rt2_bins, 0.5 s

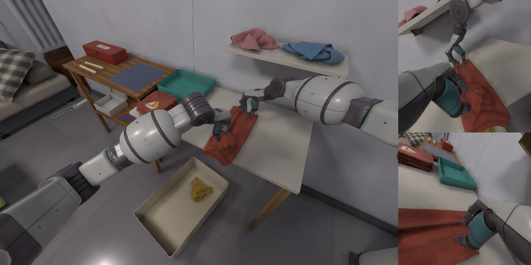R 941 -92 791, -1 8 -100, 80 60 4, 30, tips 21 33 153, 30 83 154, 6 83 155. L 713 22 831, 3 -9 -100, -92 38 -6, 30, tips 21 -33 153, 30 -83 155, 6 -83 155. Base. Head 12 48. Camera 216 16 1382, 66 14 -74, 21 -98 0

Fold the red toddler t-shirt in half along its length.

0 132 114 131 135 135 67 190 128 128 128 128 128 128 128 128 128 165 130 135 122 136 114 191 128 128 128 128 128 128 128 128 128 128 128 128 128 128
